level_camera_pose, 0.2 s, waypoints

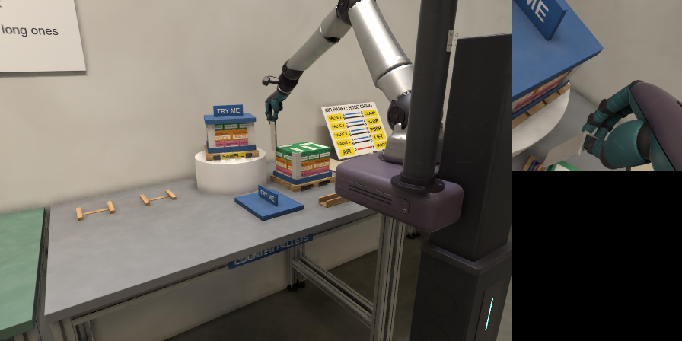R 67 194 1336, -1 100 4, -50 -4 86, 0, tips 15 40 124, 24 54 125, 6 54 125, -10 43 56, -22 42 50. Base. Camera 1275, -1 29 96, 100 3 0
R517549584499600504450496586000t500500500i500500500m500500500r500500500l500500500 B500500500

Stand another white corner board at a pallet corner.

R517557584499600504450496586000t502509497i499496498m500496498r500499500
